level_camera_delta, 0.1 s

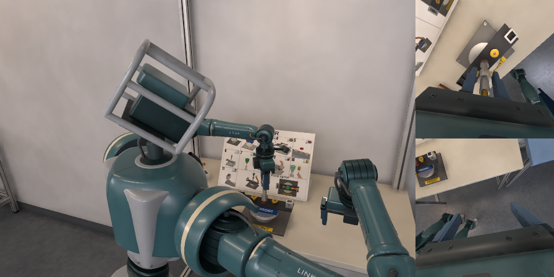R 332 540 657, 17 92 35, 90 -1 -44, 110. L 185 657 1063, 0 100 0, 7 0 -100, 33. Base. Camera 1644, -2 39 92, 100 6 0

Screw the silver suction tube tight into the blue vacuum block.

R500500500 L500500500500444500500
